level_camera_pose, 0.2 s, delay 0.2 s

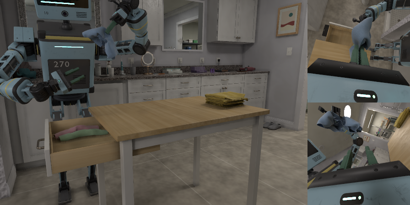R -387 42 1084, 79 -41 45, 55 80 -24, 39. L -238 -170 1117, -57 77 -28, -46 -1 89, 4. Base. Camera 1017, 0 18 98, 100 1 0
R403510521579459545555580476039 L441458529443577472454499589004 B500500500

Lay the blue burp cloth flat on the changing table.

R406507523578455544549587503038 L441458529443577472454499589006
